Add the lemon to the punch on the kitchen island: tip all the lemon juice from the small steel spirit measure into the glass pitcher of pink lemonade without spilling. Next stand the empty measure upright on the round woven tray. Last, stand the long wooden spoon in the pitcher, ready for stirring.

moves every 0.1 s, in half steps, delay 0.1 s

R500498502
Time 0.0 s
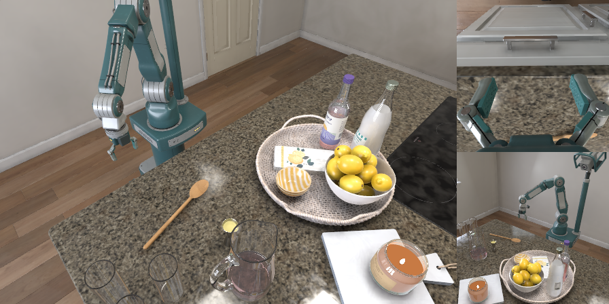C544 R410674430500600500572500570070

B500496500
B500486500
B499472500
B499458500
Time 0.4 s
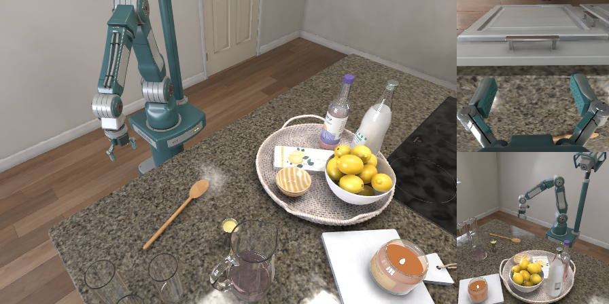C544 R408673429499600500571501570070

B498447499
R493500495 B498441499
B498439499
B499439500
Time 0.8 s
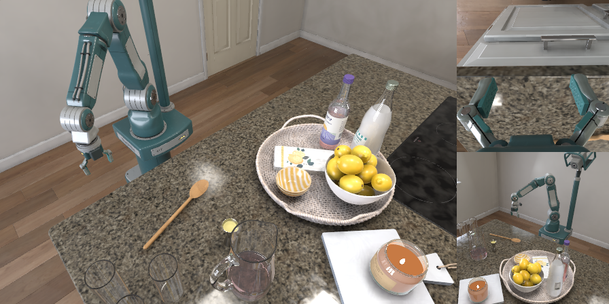C544 R390674412500600500572500570070

B499443500
B499450499
B499459499
B499471500
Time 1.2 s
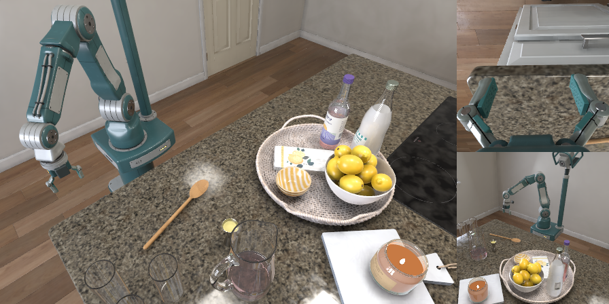C544 R372674395500600500572500570070

B499484500
hold
hold
hold
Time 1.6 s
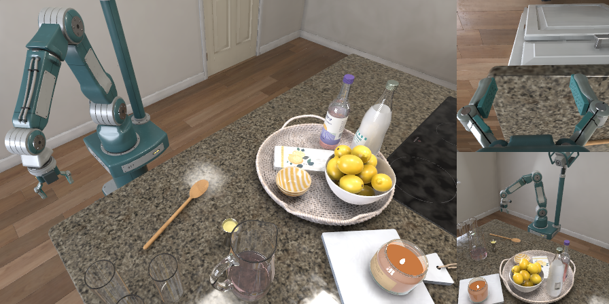C544 R368674392500600500572500570070

hold
hold
hold
hold
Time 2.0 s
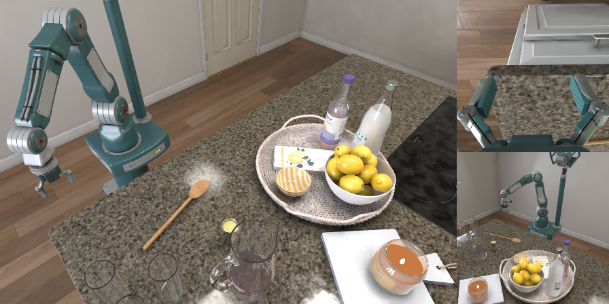C544 R368674392500600500572500570070

hold
hold
hold
R500498498498498502500
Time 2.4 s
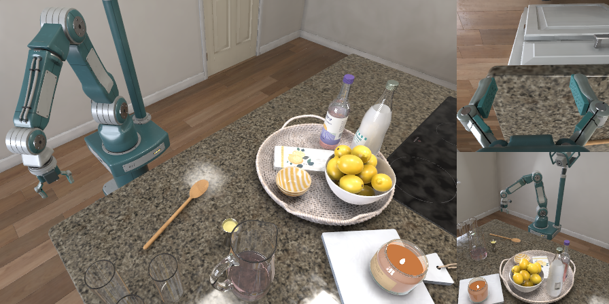C544 R368674392500600500572500570070

R499498488494490505500
R498498476489478511500
R497496462486466517500
R501492448480456522500
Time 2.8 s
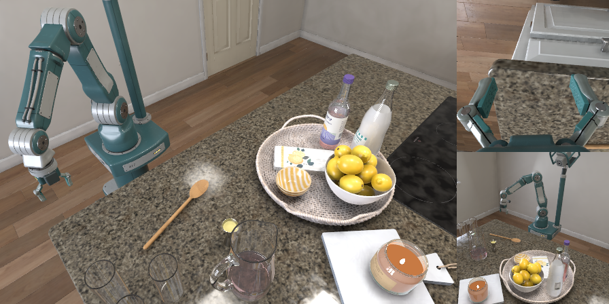C544 R368674388494600494563508577070

R510488433474446526500
R523480420469434533500
R538474410465422535500
R560466404463414537500
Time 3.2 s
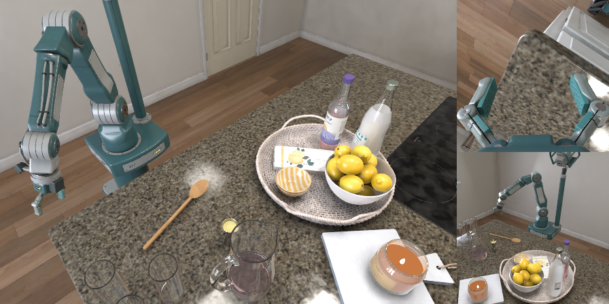C544 R371671372482593469521534592070

R583458402462406542500
R610452408460400544500
R635450421458396542500
R659450439458392542500
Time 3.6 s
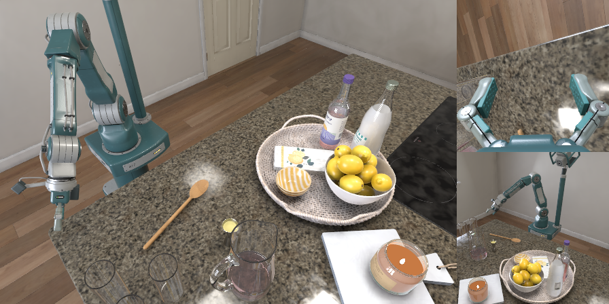C544 R391663352490575434448552567070

R675452464457390540500
R682458490457392538500
R678464516459398534500
R668472537463404530500
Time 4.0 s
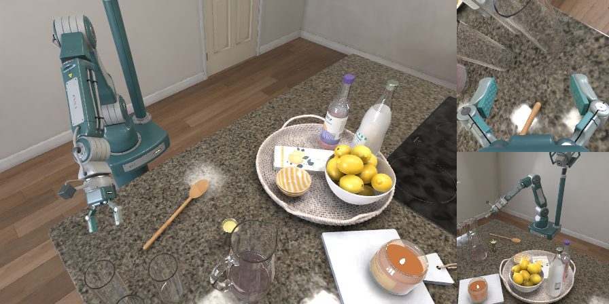C544 R433654347536553423408536482070

R652480555464410525500
R632488564470418521500
R608492564473430516500
R584496561477442514500
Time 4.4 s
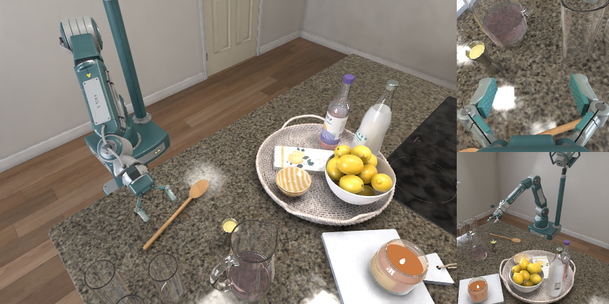C544 R460651358566546441428513431070

R561496551483454510500
R539496537490468505500
R520498522494482503500
hold
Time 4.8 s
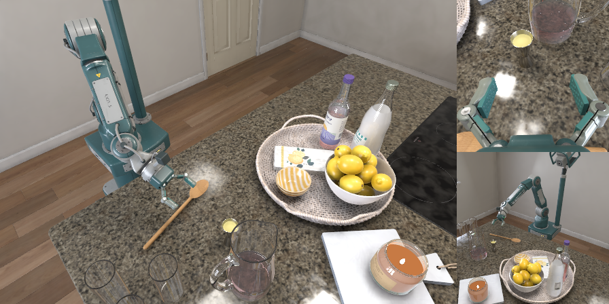C544 R471651367578545457451501413070

hold
hold
hold
hold
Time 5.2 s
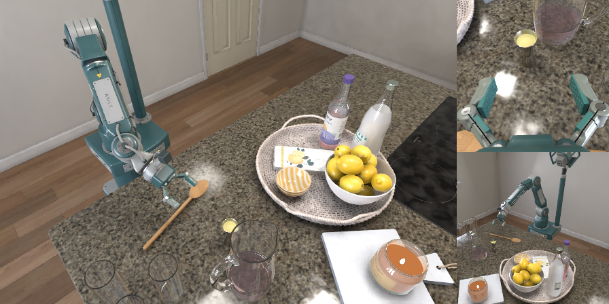C544 R472652368578545457452500412070

R496494502
R496492502
hold
hold
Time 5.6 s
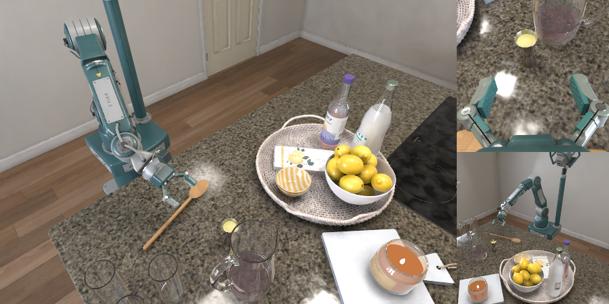C544 R472651368578545457452500412070

R496496500
hold
R498498500
R502502500
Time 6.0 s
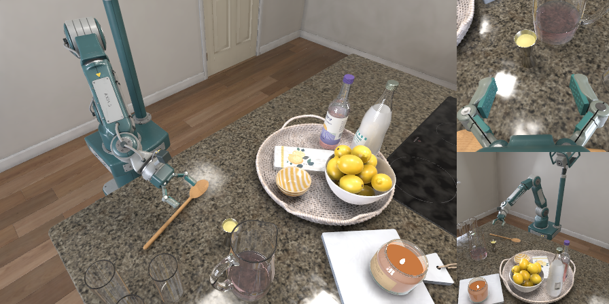C544 R471651368578545457452500412070

R508510499
R514520497
R520528496
R526536494
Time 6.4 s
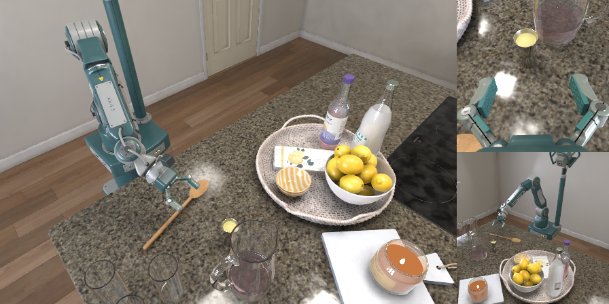C544 R474655367578545457452500412070

R529542491
R531548489
R535548489
R537548487
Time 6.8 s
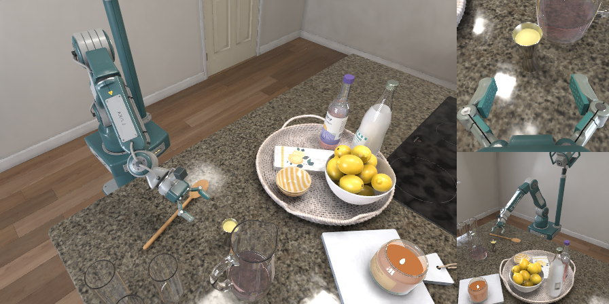C544 R481665365578545458452500412070

R539544484
R539542484
R537538483500500498492
R535534485
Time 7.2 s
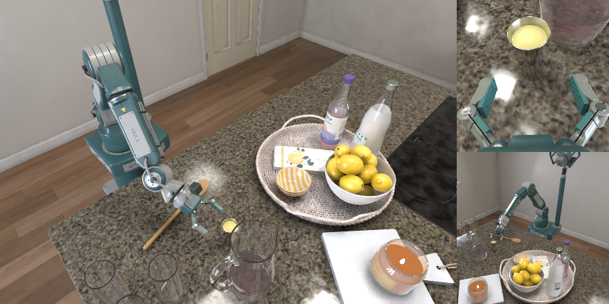C544 R490675361578545458452500412070

R533528485500500500484
R529522485500500500500
R525516486500500500492
R521510488
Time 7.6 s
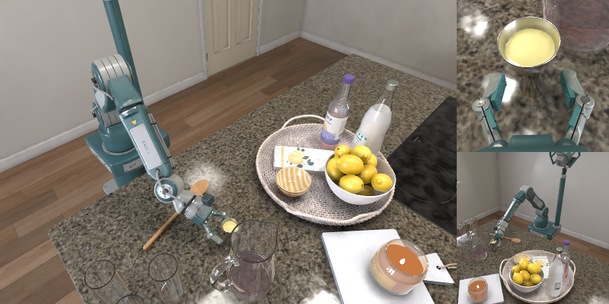C544 R497682358579545458453500412052

R515506491
R508504495
R504500498
hold
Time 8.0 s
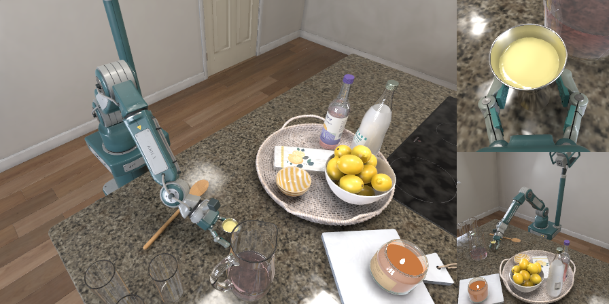C544 R500684356579545458453500412046

hold
hold
R498496500500500498486
hold
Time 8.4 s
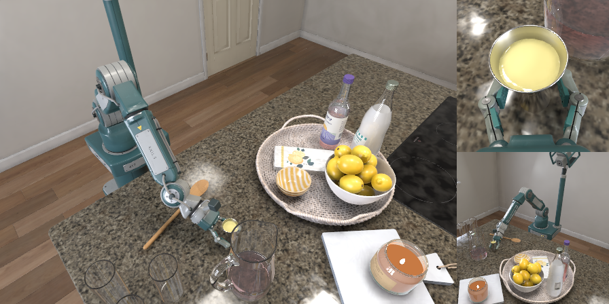C544 R501684356579545458453500412046

hold
hold
R498498502500500500493
hold
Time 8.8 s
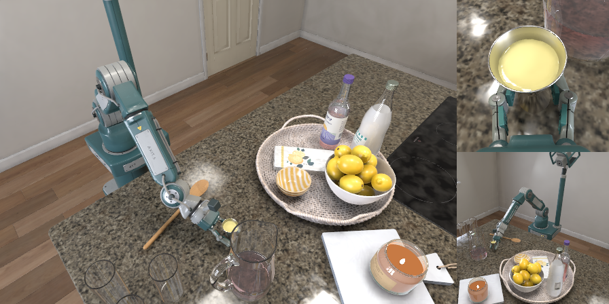C544 R501684356579545458453501412030

hold
R498496500
R498496500500500500491
hold
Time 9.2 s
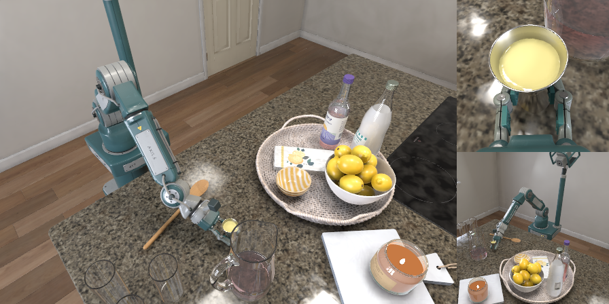C544 R501684356579545458453501412023

hold
hold
R498496500500500500493
R498496500500500500504
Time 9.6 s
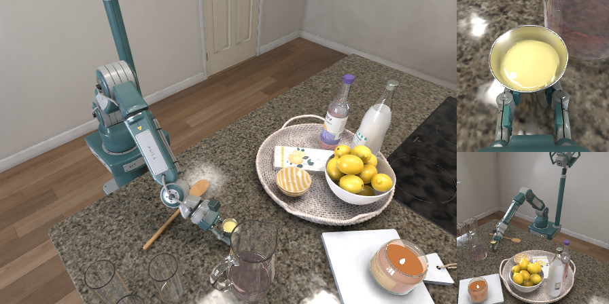C544 R501684356579545458453501412021

hold
hold
hold
hold
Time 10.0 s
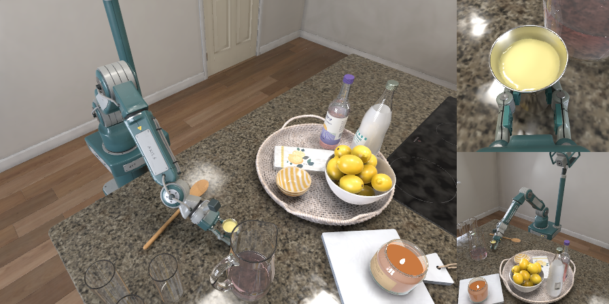C544 R501684356579545458453501412021

R498496502
hold
R498492502
R498490500
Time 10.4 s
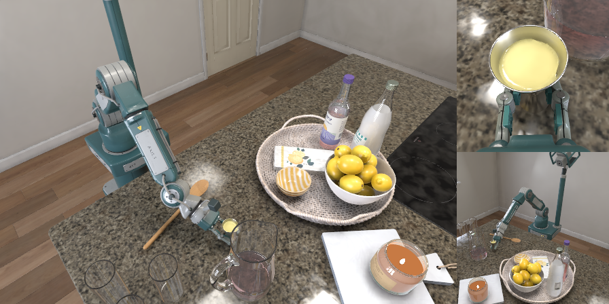C544 R501683356579545458453501412021

R498484500
R500480502
R500472502
R498468500
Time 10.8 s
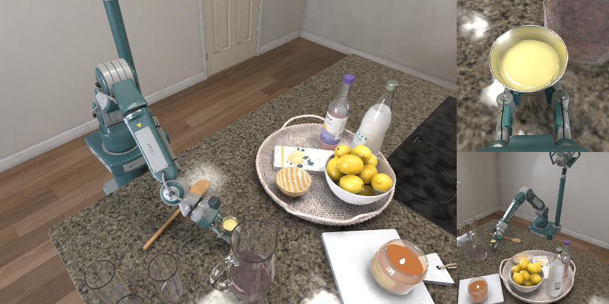C544 R501681356579545458453501412021

R496460500
R498454500
R498446502
R498442502
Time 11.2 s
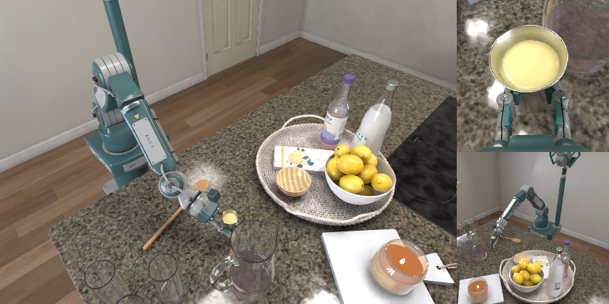C544 R501673356579545458452501412021

R496434502
R496430502
R496428502
R498426502
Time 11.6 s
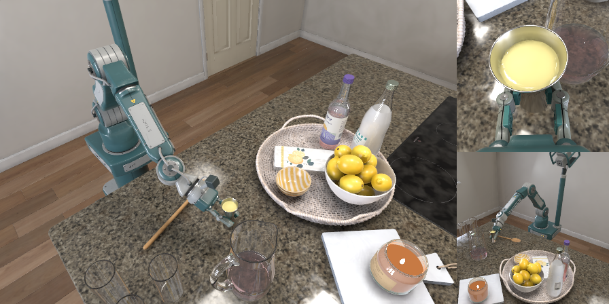C544 R500659356579545458452501412021

R498424500
R500420498
R500422498500502500500
R502422496
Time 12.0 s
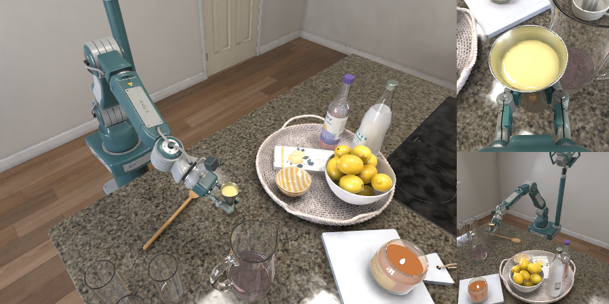C544 R501641356578545457452501412021

R505424489
R511428483
R518438474
R523452466
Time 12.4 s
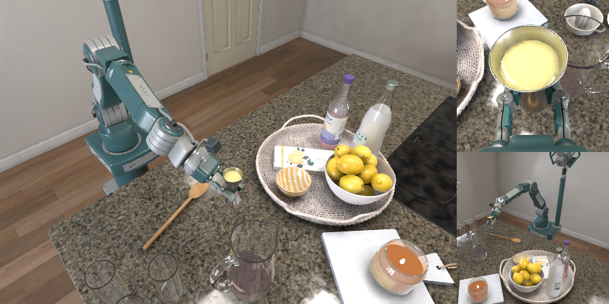C544 R503626352578545457452500412021

R528468459
R532482457
R531492461
R525496468
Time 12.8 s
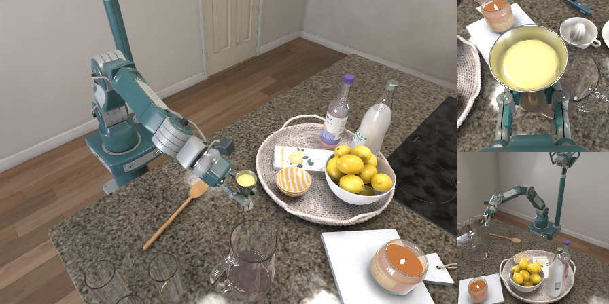C544 R510623344578546457452501412021

R520498472
R518500476
R514498481
R509498487
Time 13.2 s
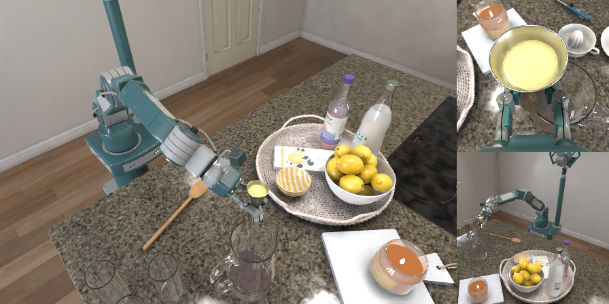C544 R515623338578545457452501412021

R505498491
R503498494
hold
hold
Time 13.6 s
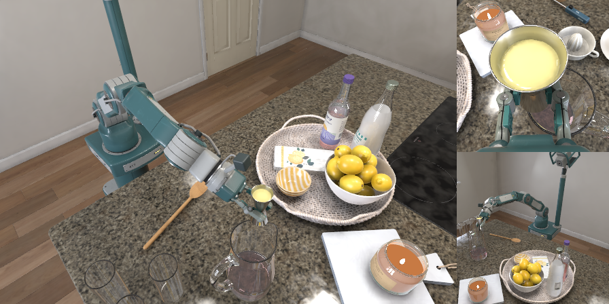C544 R516624336578545457452501412021

hold
R498496500
hold
hold
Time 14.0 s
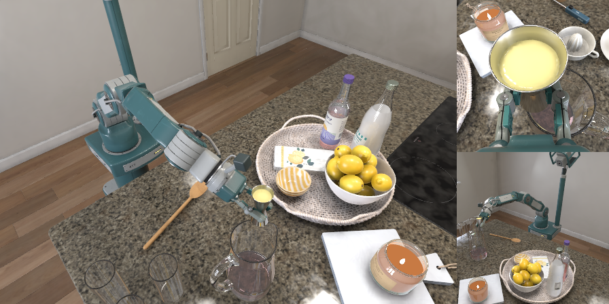C544 R516624336578545457452501412021

hold
hold
R498496502
hold
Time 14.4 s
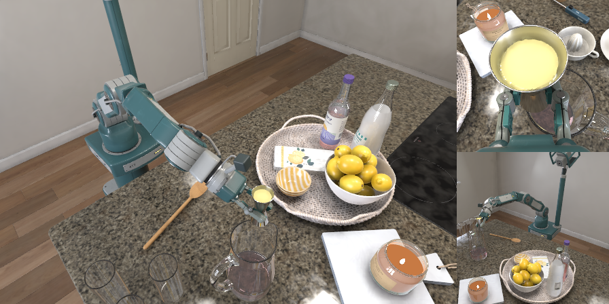C544 R516624336578545457452501412021

R498496502502500500500
R498498504506502497500
R500500504509504493500
R502502504511506491500
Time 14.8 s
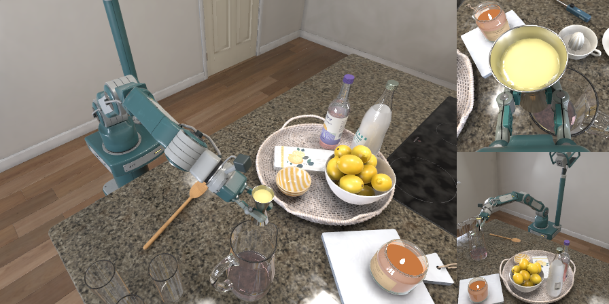C544 R517624337578545458451504413021

R502502504513508491500
R503504506515510491500
R503504506515508491500
R502504504515508491500
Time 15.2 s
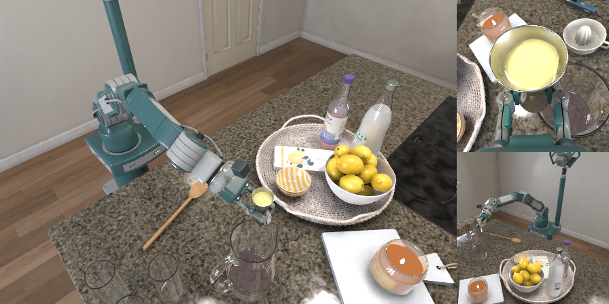C544 R518625337579544458446516417021

R502502504513508491500
R502502504513506491500
R500500504511506491500
R500500504511506491500
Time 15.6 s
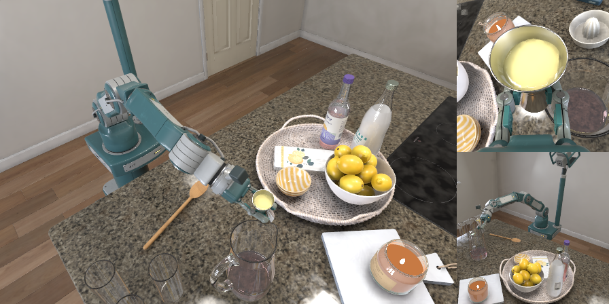C544 R519626338580543458444528422021

R501496506511506491500
R500496504511506493500
R502496504511506493500
R502496504511506491500
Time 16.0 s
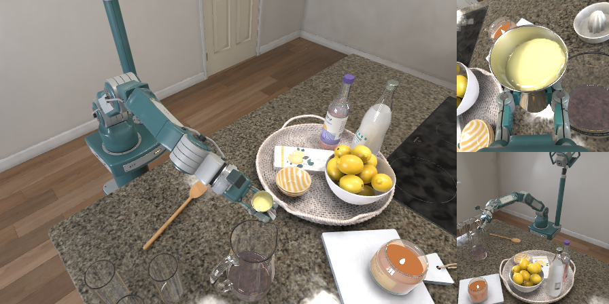C544 R519626338580542458442538428021

R502496504511506491500
R502494504511506491500
R502496504511506491500
R502496504511506491500
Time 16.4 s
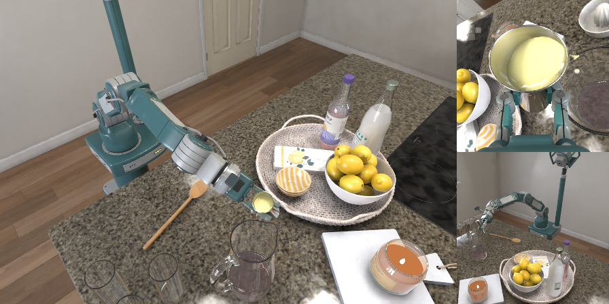C544 R521626339581541458442548434021

R502496504511504491500
R502496504509504491500
R500498502509506491500
R500496502511506491500
